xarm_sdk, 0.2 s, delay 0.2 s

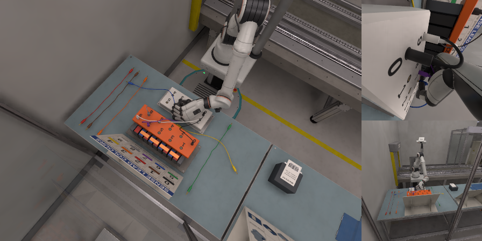R 530 -77 58, -5 -89 -45, 100 -3 -5, 0, tips 23 51 154, 26 79 156, 9 62 95, -15 60 83, -31 57 77. Base. Camera 942 165 1113, -32 -14 -94, -54 84 5
arm.set_servo_cartesian([530.2, -77.4, 58.4, -173.6, 63.0, 93.9])
arm.set_gripper_position(0)
arm.move_thumb(22.8, 51.3, 154.1)
arm.move_index(26.3, 79.2, 156.4)
arm.move_middle(9.3, 62.0, 95.2)
arm.move_ring(-14.5, 59.8, 83.1)
arm.move_little(-30.8, 56.7, 77.2)
base.move(0.0, 0.0, 0.0)

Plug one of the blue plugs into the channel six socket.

arm.set_servo_cartesian([529.9, -77.5, 57.4, -173.0, 63.8, 94.7])
arm.set_gripper_position(91)
arm.move_thumb(24.9, 41.9, 154.9)
arm.move_index(24.3, 93.2, 156.4)
arm.move_middle(8.2, 61.9, 106.5)
arm.move_ring(-14.4, 57.9, 91.1)
arm.move_little(-29.7, 56.0, 82.5)
base.move(0.0, -0.1, 0.0)
